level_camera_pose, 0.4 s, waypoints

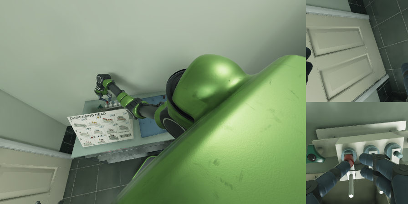R -402 732 535, 6 100 1, 97 -6 25, 13, tips 0 -19 147, 12 12 146, -12 12 146. L -569 809 -163, -65 71 28, 65 71 -27, 126, tips 0 75 145, 12 -74 147, -12 -74 147. Base. Head -52 55. Camera 919, 0 82 57, 100 0 0
R399683384506600501597494525013t500500500i500500500m500500500 L358702209435571528565571473126t500500500i500500500m500500500 B500500500 E500500

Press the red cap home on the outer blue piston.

R399683384506600501597494525011t500502498i500503500m500503500
